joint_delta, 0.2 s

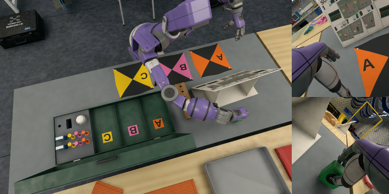R joints 118 21 -72 49 113 -48 -55, 743 -22 70, 28 28 -92, 36 86 37, 26, tips 15 25 124, 24 66 125, 6 65 125, -10 41 58. L joints 122 118 -59 134 105 -71 10, 339 378 151, 0 0 -100, -98 17 0, 96, tips 15 12 123, 21 -106 124, 4 -106 125, -13 -107 122. Torso joints 258. Base. Camera 584 -599 1022, -30 23 -93, 66 75 -2

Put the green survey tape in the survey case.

R523536483536518492517485t501521494i499491497m500491496r500501498 L499501498502498502501500 T501 B500500500
